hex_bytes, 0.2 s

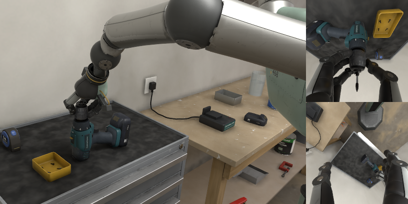R 105 146 1056, 0 100 0, 3 0 -100, 126, tips 0 -75 145, 23 74 147, 0 74 147, -23 74 147. L -182 384 877, -34 84 42, -78 0 -63, 33, tips 0 26 144, 23 -20 146, 0 -24 146, -23 -2 143. Camera 559, 3 36 93, 100 -9 0

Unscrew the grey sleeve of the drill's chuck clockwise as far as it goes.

8008008008008008000008008008008008008008008008008008008008047FE7FE8F57FC98CDAD800800800800800800800800800800800800
